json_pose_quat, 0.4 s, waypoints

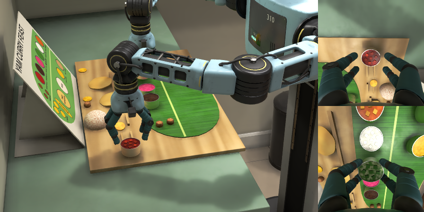R 431 -214 75, 0 0 -100, -99 17 0, 35, tips 19 -26 130, 19 26 130, -19 25 130, -19 -25 130. L 587 118 74, 0 0 -100, 99 -17 0, 57, tips 19 37 131, 19 -37 131, -19 -37 131, -19 37 131. Base. Camera 911 1238 843, -29 -81 -51, -93 36 -3
{"right": {"position": [0.431, -0.214, 0.075], "rotation": [0.000, -0.644, 0.765, -0.001], "gripper": 0.035, "thumb": [0.019, -0.026, 0.130], "index": [0.019, 0.026, 0.130], "middle": [-0.019, 0.025, 0.130], "ring": [-0.019, -0.025, 0.130]}, "left": {"position": [0.587, 0.118, 0.074], "rotation": [0.001, 0.765, 0.644, 0.000], "gripper": 0.057, "thumb": [0.019, 0.037, 0.131], "index": [0.019, -0.037, 0.131], "middle": [-0.019, -0.037, 0.131], "ring": [-0.019, 0.037, 0.131]}, "base": [0.000, 0.000, 0.000]}

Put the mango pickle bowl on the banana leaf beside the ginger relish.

{"right": {"position": [0.431, -0.214, 0.071], "rotation": [0.000, -0.644, 0.765, 0.001], "gripper": 0.020, "thumb": [0.019, -0.020, 0.129], "index": [0.019, 0.016, 0.128], "middle": [-0.019, 0.016, 0.128], "ring": [-0.019, -0.016, 0.128]}, "left": {"position": [0.588, 0.118, 0.069], "rotation": [0.000, 0.765, 0.644, 0.002], "gripper": 0.058, "thumb": [0.018, 0.037, 0.131], "index": [0.019, -0.036, 0.131]}}
